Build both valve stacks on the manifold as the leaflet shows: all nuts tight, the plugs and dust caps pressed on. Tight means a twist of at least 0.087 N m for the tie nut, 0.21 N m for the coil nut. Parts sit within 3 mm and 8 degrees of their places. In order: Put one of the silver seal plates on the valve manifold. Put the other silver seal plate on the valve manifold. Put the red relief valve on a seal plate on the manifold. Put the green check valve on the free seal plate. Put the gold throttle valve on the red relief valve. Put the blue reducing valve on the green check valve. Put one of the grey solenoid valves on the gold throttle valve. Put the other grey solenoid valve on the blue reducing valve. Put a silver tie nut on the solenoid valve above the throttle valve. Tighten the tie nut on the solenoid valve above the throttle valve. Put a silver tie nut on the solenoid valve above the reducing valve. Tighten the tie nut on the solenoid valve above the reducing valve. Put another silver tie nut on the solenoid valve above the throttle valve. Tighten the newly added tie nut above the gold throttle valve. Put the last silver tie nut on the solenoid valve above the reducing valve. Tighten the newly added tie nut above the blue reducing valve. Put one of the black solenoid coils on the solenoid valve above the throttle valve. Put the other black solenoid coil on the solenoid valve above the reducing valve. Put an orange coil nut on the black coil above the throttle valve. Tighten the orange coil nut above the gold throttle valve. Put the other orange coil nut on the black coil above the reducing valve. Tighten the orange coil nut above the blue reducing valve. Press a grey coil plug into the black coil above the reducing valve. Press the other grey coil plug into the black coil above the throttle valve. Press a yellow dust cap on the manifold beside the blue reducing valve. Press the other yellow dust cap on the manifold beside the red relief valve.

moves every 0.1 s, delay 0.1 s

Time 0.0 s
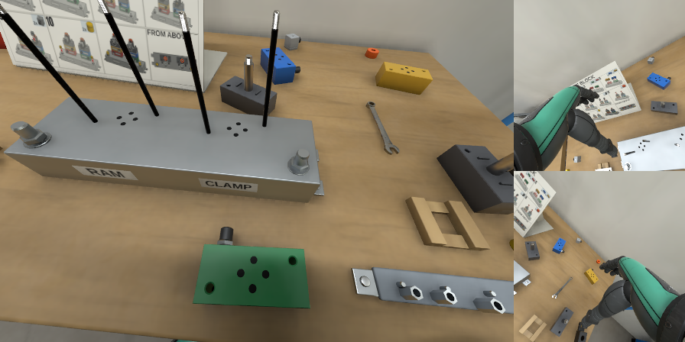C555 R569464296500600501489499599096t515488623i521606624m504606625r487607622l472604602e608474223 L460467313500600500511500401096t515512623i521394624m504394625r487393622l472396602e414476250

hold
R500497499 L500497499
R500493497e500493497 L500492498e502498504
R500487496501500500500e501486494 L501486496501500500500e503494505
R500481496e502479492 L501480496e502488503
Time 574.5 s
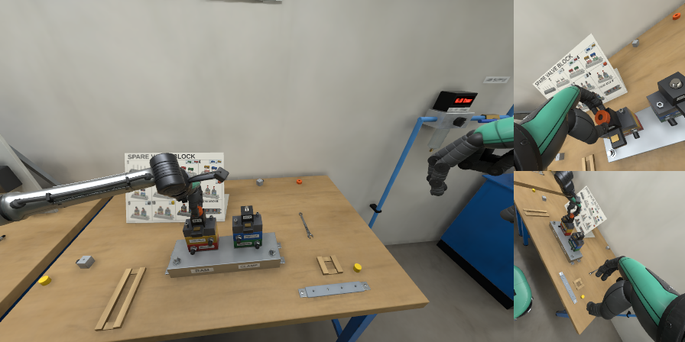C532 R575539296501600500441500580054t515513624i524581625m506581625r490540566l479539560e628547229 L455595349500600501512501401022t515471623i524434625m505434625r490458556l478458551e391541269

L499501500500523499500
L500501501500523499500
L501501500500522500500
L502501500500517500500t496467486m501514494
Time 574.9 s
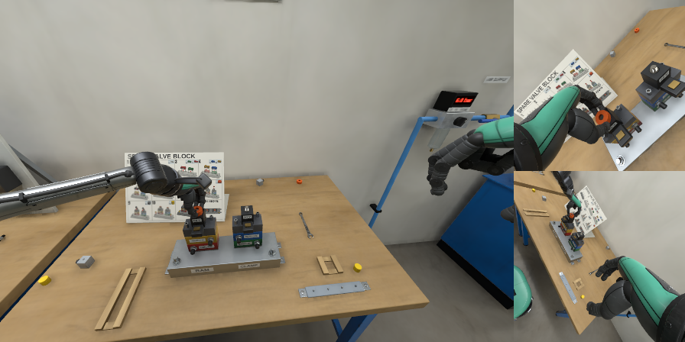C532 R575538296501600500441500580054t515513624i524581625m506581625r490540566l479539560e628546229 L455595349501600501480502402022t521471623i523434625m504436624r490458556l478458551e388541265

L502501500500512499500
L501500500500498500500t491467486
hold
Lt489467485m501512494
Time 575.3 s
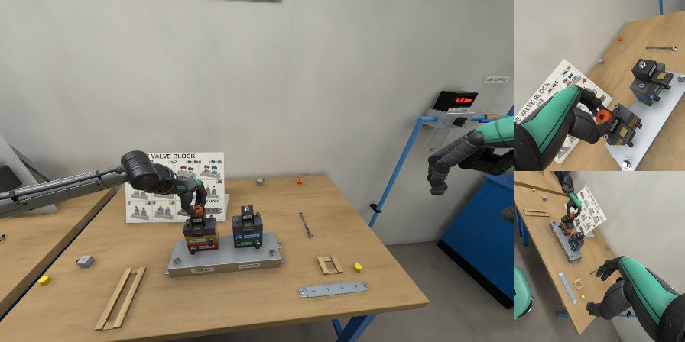C532 R575538296501600500441500580054t515513624i524581625m506581625r490540566l479539560e628546229 L455595349500600502473502404021t523471623i523433625m505436625r490458556l478458551e388541265

L501500500t489467486
hold
Lt495475491i499515496m501510496
Lt496491498i500505499m500504499
Lt500501500i500499500m500499500
Lt500501500
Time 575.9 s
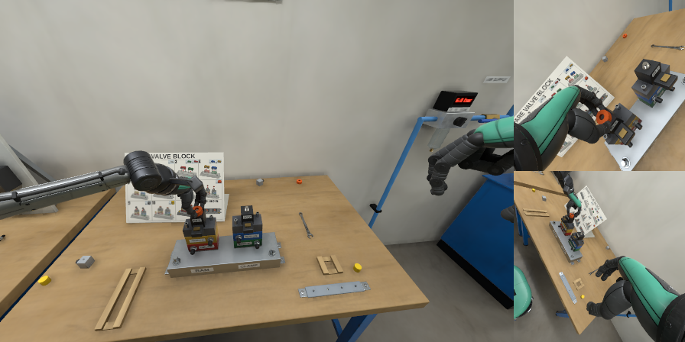C532 R575538296501600500441500580054t515513624i524581625m506581625r490540566l479539560e628546229 L455595349500600502474502404023t523472624i524432626m504436625r490458556l478458551e387541265

Lt500501500i499498500m500498500
Lt499502500i500498500m500497500
Lt498506500i500494500m500494500r500501501l500501501
Lt495511500i500492500m501489500r500503503l500500503
Lt494508500i500495500m502491500r500502506l500501504
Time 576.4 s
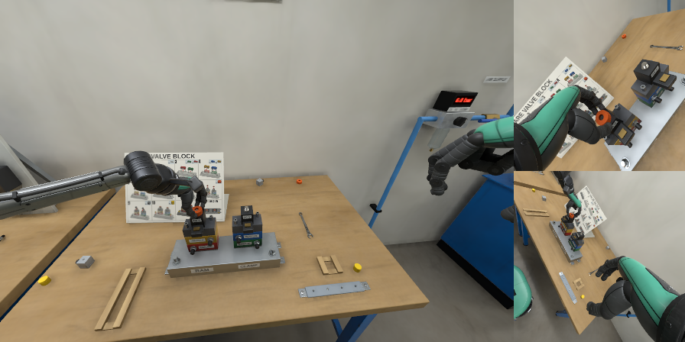C532 R575538296501600500441500580054t515513624i524581625m506581625r490540566l479539560e628546229 L455595349500600501473502404033t522477624i523428626m504430625r490458557l478458552e387541265

Lt495504500m502495500l501502506
Lr500500503
Lr500500502l500501502
Lr500500502l500500502
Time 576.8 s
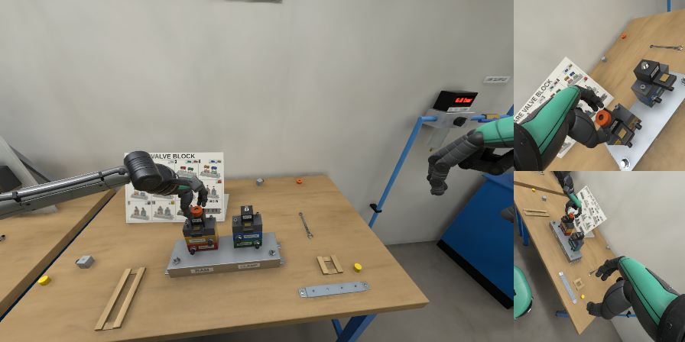C532 R575538296501600500441500580054t515513624i524581625m506581625r490540566l479539560e628546229 L455595349501600501473502404044t516483624i523424626m506423625r490460563l478460558e387541265

Lt499500501r500500502
Lr500500502
L500500500500501500500t499503500i501496500m500497500r500500502l501501501
L500500500500506500500t500506500i501493500m500493500
L500500500500513500500
L500500500500522500500t500504500i500496500
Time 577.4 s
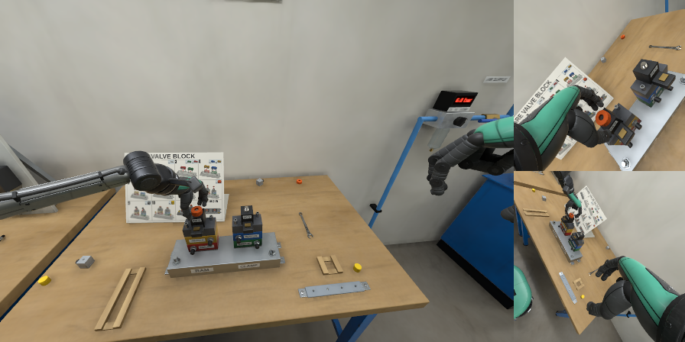C532 R575538296501600500441500580054t515513624i524581625m506581625r490540566l479539560e628546229 L455595349500600501470502405050t515486624i524421626m506420625r490460566l479461560e387541265

L500500500499530499500
L500500499499537499500
L501500500500542499500
L501500501500543499500
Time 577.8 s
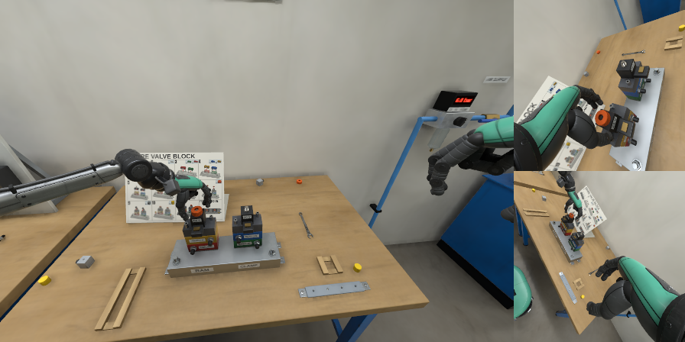C532 R575538296501600500441500580054t515513624i524581625m506581625r490540566l479539560e628546229 L455595349501600500429501429058t515489624i524417626m506417625r490460566l479461560e388544265

L501500500500541499500e517507519
L500500500500535499500
L500499500501528500500
L500499500500519500500
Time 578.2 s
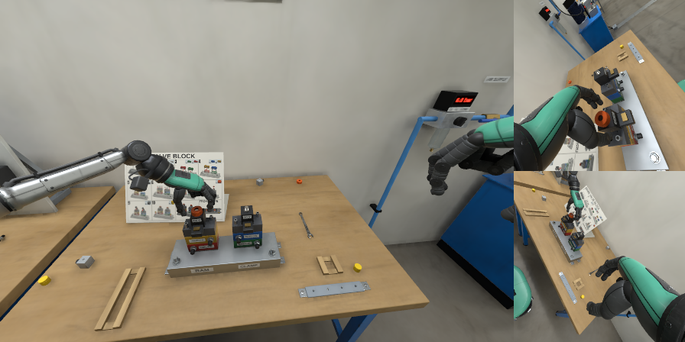C532 R575538296501600500441500580054t515513624i524581625m506581625r490540566l479539560e628546229 L455596349502600499404501471058t515490624i524417626m506417625r490460566l479461560e393546271

L500500500500511500500
L500503500500505500500
L499507500
L500510500
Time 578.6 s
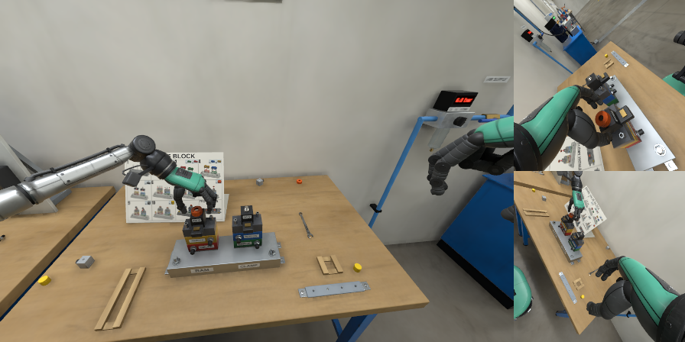C532 R575538296501600500441500580054t515513624i524581625m506581625r490540566l479539560e628546229 L455596349501600499400501490058t515490624i524417626m506417625r490460566l479461560e397548274

L500510500
L500509500
L500506500t500497500i500502500m500502500
Lt500491500i500508500m500507500
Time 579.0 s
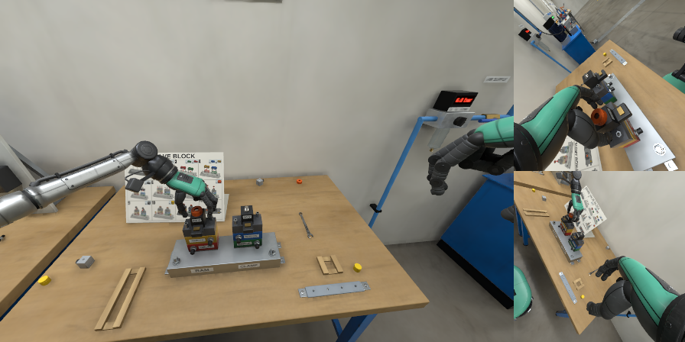C532 R575538296501600500441500580054t515513624i524581625m506581625r490540566l479539560e628546229 L455600349501600499400501490058t515490624i524417626m506417625r490460566l479461560e397549274

Lt500487500i500512500m500512500
L500500500t500489500i500512500m500512500
Lt500497500i500502500m500501500
Lt501487497i499506498m500504498r500499498l500499498
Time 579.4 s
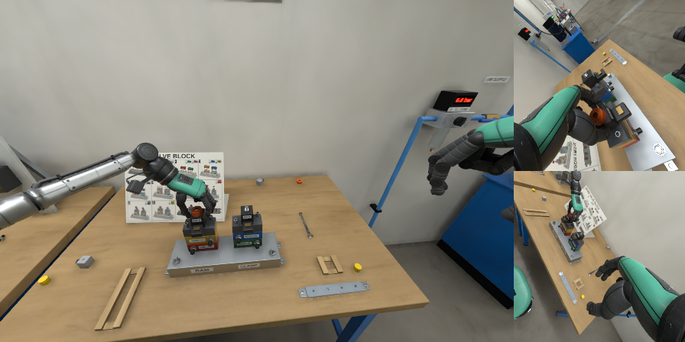C532 R575538296501600500441500580054t515513624i524581625m506581625r490540566l479539560e628546229 L455601349501600499401501490036t515479625i524428626m506428625r490460566l479461560e398550274

Lt502473491i498512496m499510496r500500497l500500497
Lt503464487i498517495m499516495l501500497
Lt503466487i498517495r500500497l501500497
Lt504465487i498520495m500516495r500500497
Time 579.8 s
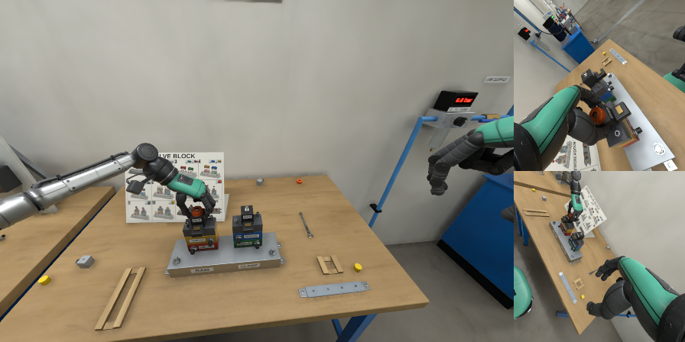C532 R575538296501600500441500580054t515513624i524581625m506581625r490540566l479539560e628546229 L455601349501600499401501490032t515476624i523429625m506429624r490460563l479461557e398550274

L501499500500501500500l500500498
L501499500500506500500t503467487i499519495r500500497l500500498
L501499500500512500500t503469489i499516496m499513496l500500498
L501499499500510500500t501473491i499514496m499511496r500499497l500499498
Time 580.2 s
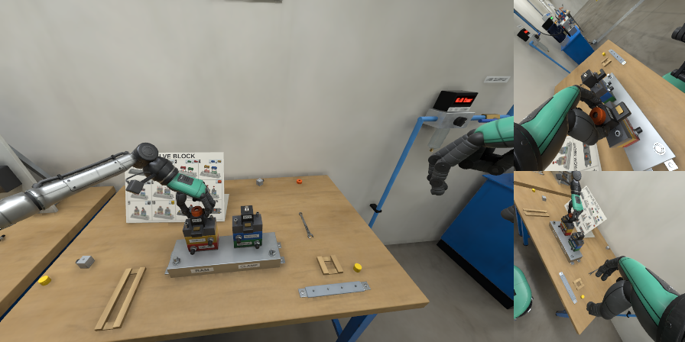C532 R575538296501600500441500580054t515513624i524581625m506581625r490540566l479539560e628546229 L455601349501600499400501496032t516476624i524429625m507430624r490460560l479461554e400550276

Lt501479494i499511497m499508497
L500499499500501500500t500492498i500504499m500503499r500500501l501500500
Lt499500500i500499500m501500500l500501501
Lt500501500i500499500m501499500
Lt500501500i500499500m500498500
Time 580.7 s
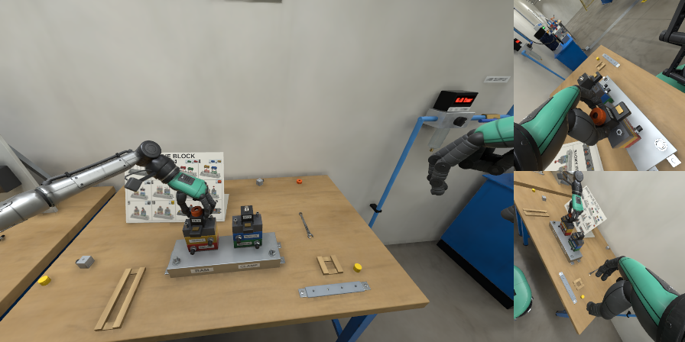C532 R575538296501600500441500580054t515513624i524581625m506581625r490540566l479539560e628546229 L455601349501600499400501502036t516479624i524427625m507428625r491460559l478461554e400550276

Lt500501500i500498500m500498500
Lt500505500i500495500m500495500r500500501l500500501
Lt500511499i500491500m500491500r500500503l501500502
Lt500508500i500494500r500500504
Lt499504500l500500502
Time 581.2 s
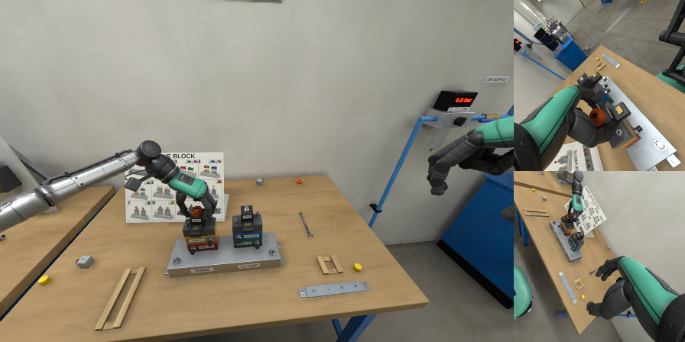C532 R575538296501600500441500580054t515513624i524581625m506581625r490540566l479539560e628546229 L455601349501600499400501502053t516488624i524419625m506420625r491460562l479461556e400550277

Lr499499503l500500502
L500496500m500500501r500500502
L500491500500499500500r500500502l500500502
L500487500500494500500e494491496
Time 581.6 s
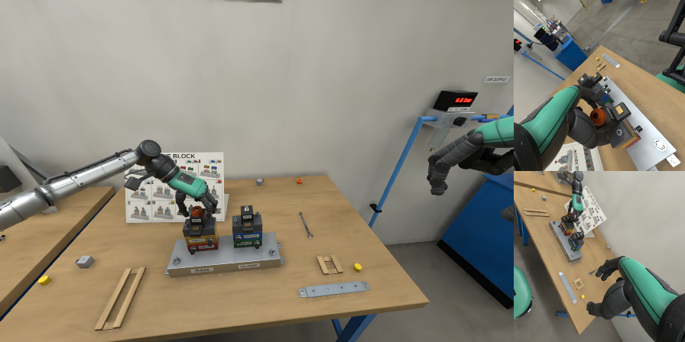C532 R575538296501600500441500580054t515513624i524581625m506581625r490540566l479539560e628546229 L455599349501600499400501502054t515488624i524419625m506419625r490460565l479461558e400549276

L500487500500488500500l500500502
L500491499500490500500r500500501
hold
hold
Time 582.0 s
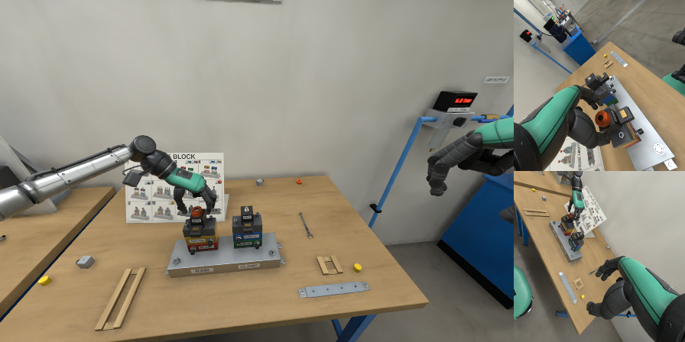C532 R575539296501600500441500580054t515513624i524581625m506581625r490540566l479539560e628547229 L455596349501600499401501490054t515488624i524419625m506419626r490460566l478461560e397547275

hold
hold
L500500500t500502500i500498500m500498500
L499501500
L499504500i500498500
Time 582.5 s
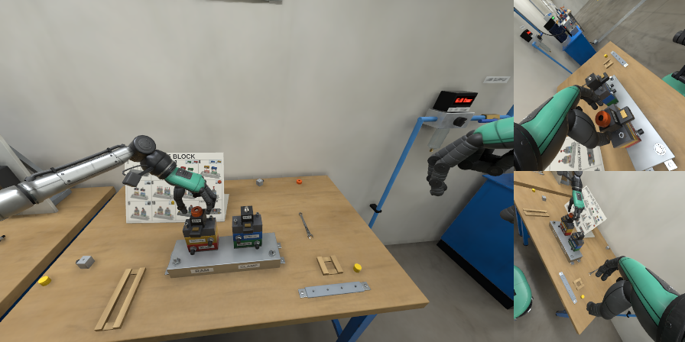C532 R575539296501600500441500580054t515513624i524581625m506581625r490540566l479539560e628547229 L455596349501600499400501490055t515489624i524418625m506418626r490460566l478461560e397547274

L500508501
L500510501
L500510500
L500508499
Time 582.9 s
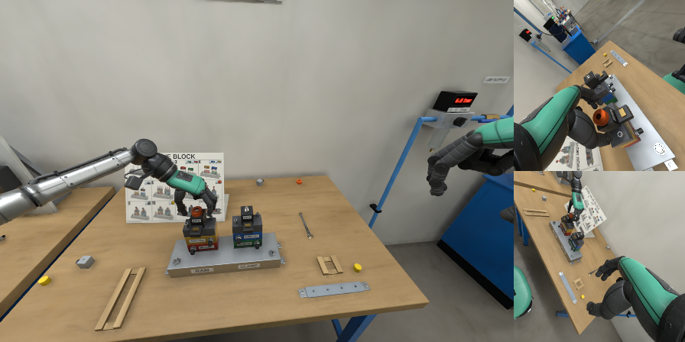C532 R575539296501600500441500580054t515513624i524581625m506581625r490540566l479539560e628547229 L455599349501600499400501490058t515490624i524417625m506417626r490460566l478461560e397549274

L500505499
L500502500
hold
hold
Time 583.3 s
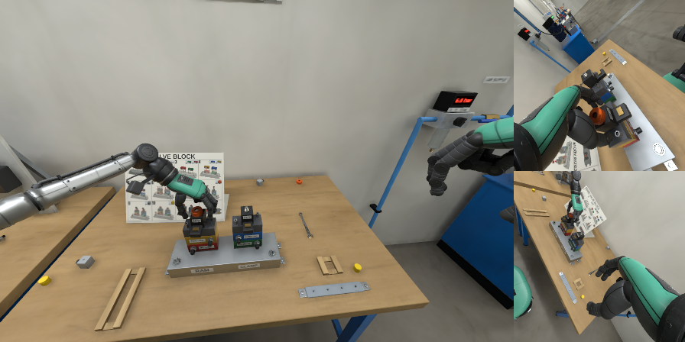C532 R575539296501600500441500580054t515513624i524581625m506581625r490540566l479539560e628547229 L455601349501600499400501490058t515490624i524417625m506417626r490460566l478461560e398550274

Lt500496500i500503500m500503500
Lt500491500i500509500m500509500
Lt500488500i500512500m500512500
Lt500489500i500511500m500511500
Lt501492499i499504500m500504499r500500499l500500499
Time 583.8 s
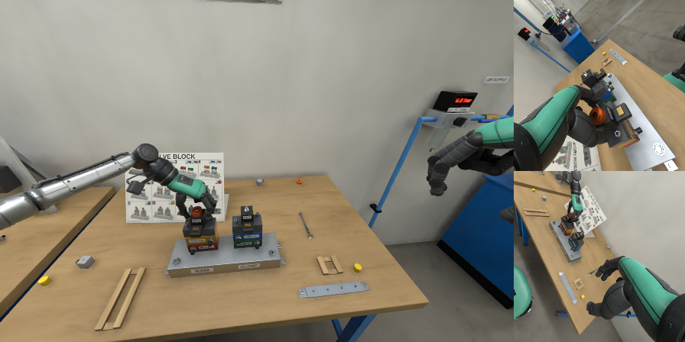C532 R575539296501600500441500580054t515513624i524581625m506581625r490540566l479539560e628547229 L455601349501600499400501490039t515480624i524427625m506426626r490460566l478461560e398550274

Lt502481495i499508498m499509496r500500497l501500497
Lt503469489i498514496m499515494
Lt503466487i498517495m499517493r500500497l501499497
Lt504465487i498519495m499519493r500500497l501500497
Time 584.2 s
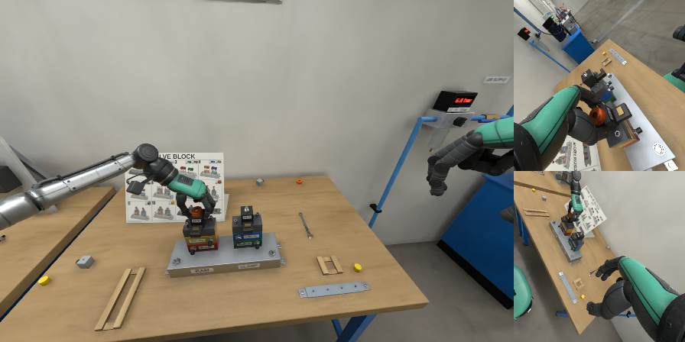C532 R575539296501600500441500580054t515513624i524581625m506581625r490540566l479539560e628547229 L455601349501600499400501490032t515476624i524429625m506428625r490460563l479461557e398550274

Ll500500498
L500499500500498500500t504467488r500500497l500500498
L500499500500493500500t503470489i498517495m500517494r500500497l500500498
L500500500500488500500t503473491i499514496m500515495l500499498
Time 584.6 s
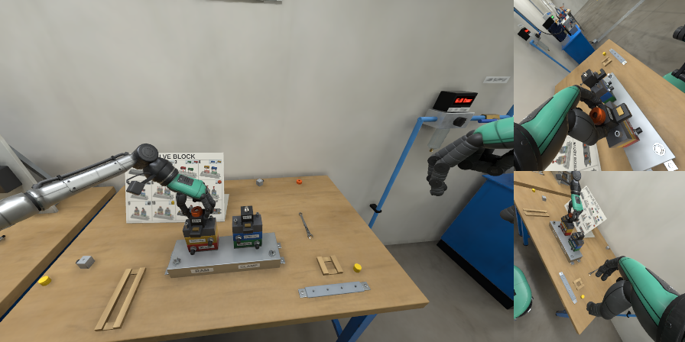C532 R575539296501600500441500580054t515513624i524581625m506581625r490540566l479539560e628547229 L455601349501600499401501488032t514476624i524430625m506429625r491460560l479460554e397549274

L500500500500490500500t503476493i499512497m500513496r499499498l500499498
Lt502483496i499509498m500510497r500499499
Lt501494499i499503499m500504499r500500501l500501500
Lt501500500i499499500m499500500l500501501
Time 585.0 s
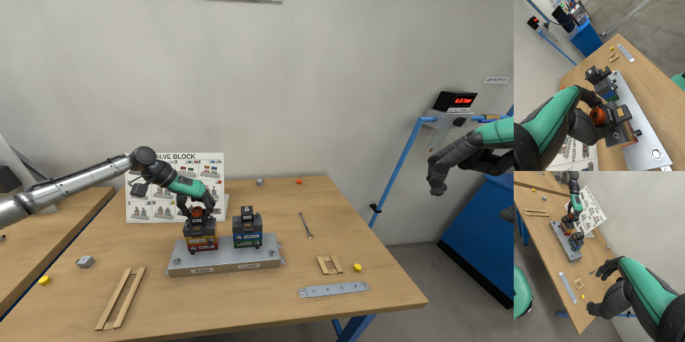C532 R575539296501600500441500580054t515513624i524581625m506581625r490540566l479539560e628547229 L455601349501600499402501478033t513477624i524430625m507428625r491460558l479460552e395549272

Lt501501500i500498500m499499500
Lt501501500i500498500m499498500
Lt501501500i500498500m500498500
Lt501506500i500495500m500495500r500500501l501500501
Lt501510500i500491500m500491500r500500502l500500502
Lt501508500i500493500m500493500
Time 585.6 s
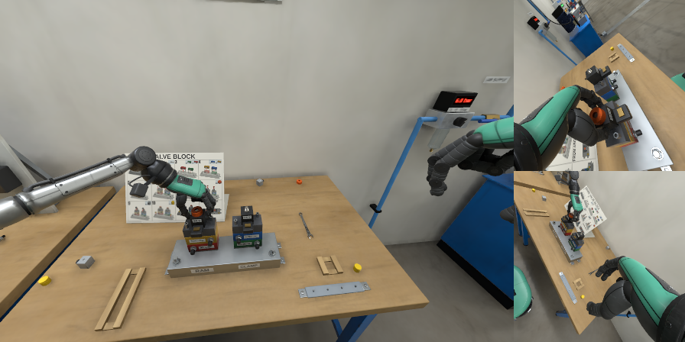C532 R575539296501600500441500580054t515513624i524581625m506581625r490540566l479539560e628547229 L455601349501600499402501478043t514482624i524425625m506423626r491460560l479461554e395549272

Lm500497500r500500502l500500504
Lr500500502
hold
L500498500r500500502l500500502
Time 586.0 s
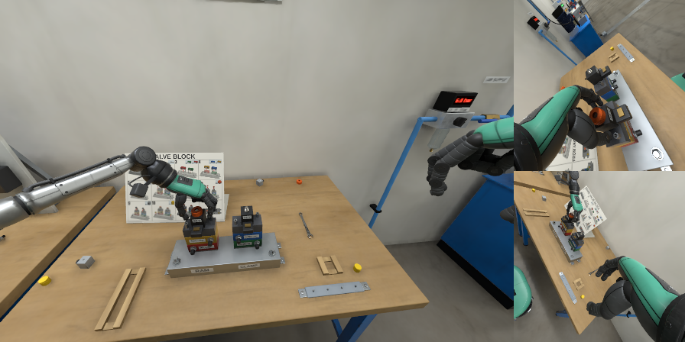C532 R575539296501600500441500580054t515513624i524581625m506581625r490540566l479539560e628547229 L455601349501600499402501478054t515488624i524419625m506418626r491460562l478461557e395549272

L500494500r500500502
L500490500500501500500
L500488499500507500500r500500502
L500488500500512500500
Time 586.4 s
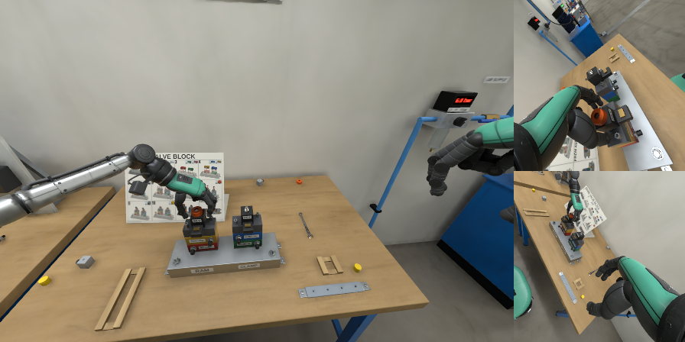C532 R575539296501600500441500580054t515513624i524581625m506581625r490540566l479539560e628547229 L455599349501600499402501479054t515488624i524419625m506418626r491460565l478461559e396548273

L501492500500510500500
hold
L500499500
hold
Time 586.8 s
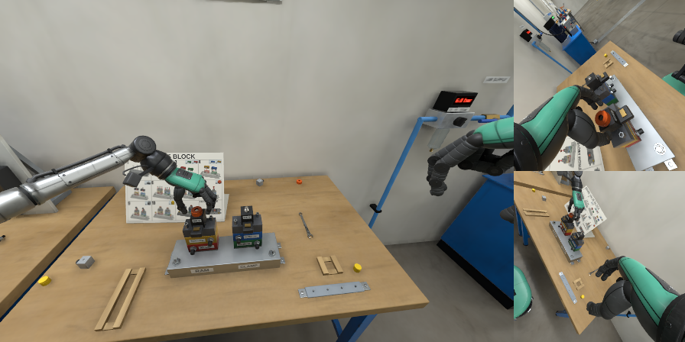C532 R575539296501600500441500580054t515513624i524581625m506581625r490540566l479539560e628547229 L455596349501600499400501490054t515488624i524419625m506418626r491460566l478461559e397548274

hold
hold
R503505510500502500500t500501500i500499500m500499500 L500489499e498492500
R506512522500505500500 L498478497500499500500
R509519536500507500500 L491470486500493500500
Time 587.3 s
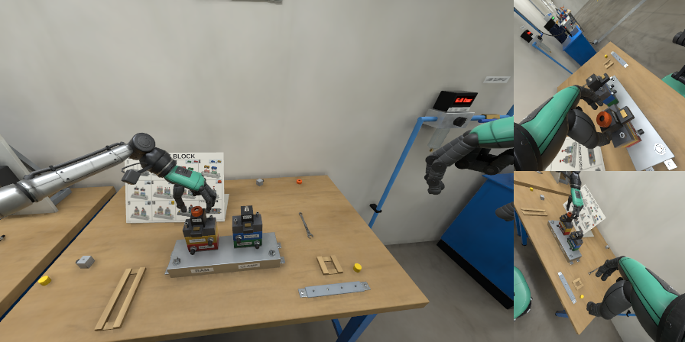C532 R576540300501600500443501582053t515513624i524581625m506581625r490540566l479539560e628546230 L454591349501600500401501490054t515488624i524419625m506418626r491460566l478461559e396545274

R512524546500509500500 L483468472500488500500
R513528551501511500500 L475467461500484501500
R514529553501512500500 L472468457500482501500
R515529555501512500500 L472469455499481500500
